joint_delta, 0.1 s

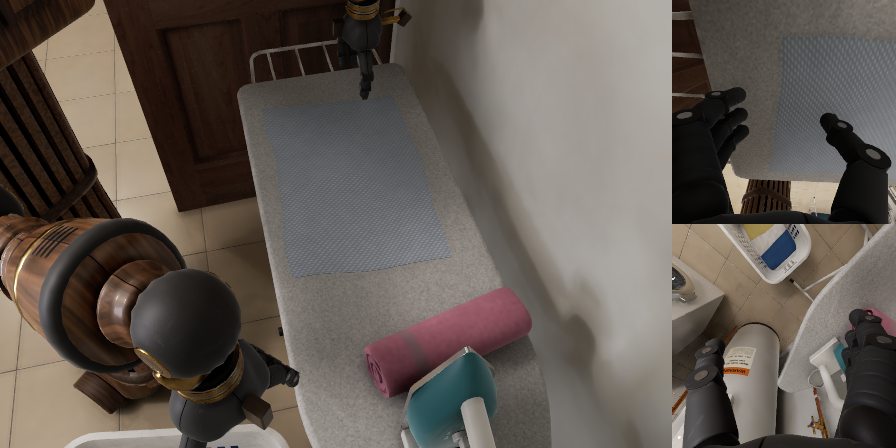R joints 54 0 62 0 -115 -90, 700 -237 1114, 0 0 -100, 0 100 0, 126, tips 0 -75 145, 23 74 147, 0 74 147, -23 74 147. L joints -1 47 101 47 -97 141, 438 475 956, -1 1 -100, 69 -72 -1, 79, tips 0 49 145, 23 -47 147, 0 -47 147, -23 -47 147. Torso joints 905. Camera 885 -338 1719, -31 50 -81, 85 53 0

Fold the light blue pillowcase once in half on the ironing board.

L498492494491506494501t500501500i500501500m500501500r500501500
